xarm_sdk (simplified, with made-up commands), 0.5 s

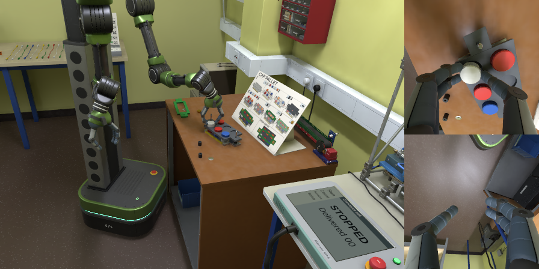R 207 -467 116, 16 0 -99, 55 83 9, 50, tips 0 -34 146, 12 33 146, -12 33 146. L 558 -44 63, -3 -1 -100, 93 35 -3, 31, tips 0 24 145, 12 -24 146, -12 -25 146. Base. Camera 835 -1460 826, -19 84 -50, 97 24 4
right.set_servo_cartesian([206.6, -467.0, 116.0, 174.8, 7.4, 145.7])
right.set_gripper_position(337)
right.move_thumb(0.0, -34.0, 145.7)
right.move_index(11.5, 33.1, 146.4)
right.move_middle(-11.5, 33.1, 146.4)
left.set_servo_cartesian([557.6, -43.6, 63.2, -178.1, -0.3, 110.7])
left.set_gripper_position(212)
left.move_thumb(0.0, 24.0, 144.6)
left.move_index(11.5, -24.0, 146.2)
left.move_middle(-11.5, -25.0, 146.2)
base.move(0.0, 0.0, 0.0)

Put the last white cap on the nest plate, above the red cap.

right.set_servo_cartesian([206.6, -466.9, 116.0, 174.9, 7.5, 145.7])
right.move_thumb(0.0, -33.9, 145.9)
right.move_index(11.5, 33.4, 146.4)
right.move_middle(-11.5, 33.4, 146.4)
left.set_servo_cartesian([558.6, -41.6, 63.6, -178.1, -0.3, 110.2])
left.set_gripper_position(110)
left.move_thumb(0.0, 11.0, 140.6)
left.move_index(11.5, -13.5, 143.2)
left.move_middle(-11.5, -12.9, 143.2)
base.move(0.1, -0.2, 0.0)
